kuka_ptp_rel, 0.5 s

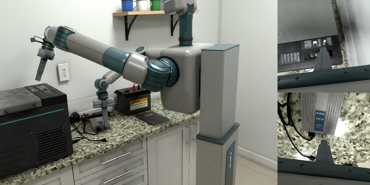R joints 90 9 -116 84 -77 62 -76, 586 30 50, -13 9 -99, -57 -82 0, 0. L joints 114 20 -116 55 -87 95 -78, 798 316 388, 12 40 -91, 95 -30 0, 0. Torso joints 706. Base. Camera -494 1108 694, 58 -77 -28, -80 -59 -4

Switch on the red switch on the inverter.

R: PTP_REL {A1 -2.32, A2 0.20, A3 -0.31, A4 -2.62, A5 -0.85, A6 -1.00, A7 -2.39}
L: PTP_REL {A1 0.03, A2 0.05, A3 0.00, A4 0.11, A5 0.00, A6 0.00, A7 0.06}
